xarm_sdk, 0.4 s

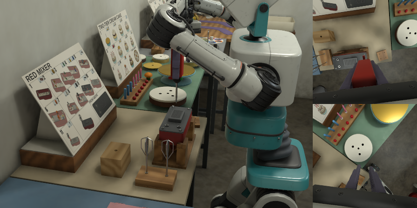R 352 -328 1048, 0 0 -100, -87 -50 0, 30. L 329 -32 1089, 0 -1 -100, 0 -100 1, 42. Base. Camera 114 1247 1549, 20 -89 -41, -97 -23 1
right.set_servo_cartesian([351.7, -328.4, 1047.9, 180.0, 0.1, -60.2])
right.set_gripper_position(198)
left.set_servo_cartesian([329.2, -31.7, 1088.6, 179.6, 0.1, 0.2])
left.set_gripper_position(278)
base.move(0.0, 0.0, 0.0)

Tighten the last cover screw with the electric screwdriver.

right.set_servo_cartesian([351.4, -328.3, 1048.0, 180.1, 0.1, -60.2])
left.set_servo_cartesian([341.0, -32.3, 1086.7, 179.6, -0.4, -0.1])
left.set_gripper_position(212)
base.move(-0.1, 0.0, 0.0)
